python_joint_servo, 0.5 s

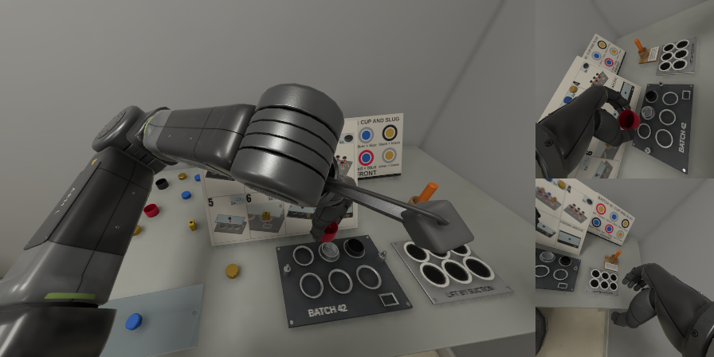R joints 145 78 -73 129 -72 108 -125, 300 -304 303, 0 0 -100, 100 0 0, 60, tips 15 10 124, 21 85 126, 4 85 125, -12 85 122, -27 83 111. L joints 111 23 -69 128 78 -97 79, 360 -8 193, 0 0 -100, -91 41 0, 33, tips 14 -20 124, 24 -68 126, 6 -68 125, -10 -43 56, -22 -42 51. Torso joints 190. Base. Camera 155 25 462, 72 25 -65, 29 -96 -5
right.servo_j([2.525, 1.354, -1.276, 2.253, -1.251, 1.891, -2.186])
right.gripper.move(0.060)
right.move_thumb(0.015, 0.010, 0.124)
right.move_index(0.021, 0.085, 0.126)
right.move_middle(0.004, 0.085, 0.125)
right.move_ring(-0.012, 0.085, 0.122)
right.move_little(-0.027, 0.083, 0.111)
left.servo_j([1.942, 0.396, -1.206, 2.231, 1.367, -1.702, 1.386])
left.gripper.move(0.033)
left.move_thumb(0.014, -0.020, 0.124)
left.move_index(0.024, -0.068, 0.126)
left.move_middle(0.006, -0.068, 0.125)
left.move_ring(-0.010, -0.043, 0.056)
left.move_little(-0.022, -0.042, 0.051)
torso.move(0.190)
base.move(0.000, 0.000, 0.000)

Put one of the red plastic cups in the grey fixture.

right.servo_j([2.528, 1.349, -1.274, 2.251, -1.248, 1.893, -2.181])
right.move_thumb(0.015, 0.009, 0.124)
right.move_index(0.021, 0.084, 0.126)
right.move_little(-0.028, 0.087, 0.109)
left.servo_j([1.834, 0.209, -1.438, 2.234, 1.106, -1.624, 1.548])
left.gripper.move(0.018)
left.move_thumb(0.015, -0.033, 0.122)
left.move_index(0.023, -0.062, 0.124)
left.move_middle(0.006, -0.063, 0.124)
left.move_ring(-0.010, -0.042, 0.056)
torso.move(0.189)
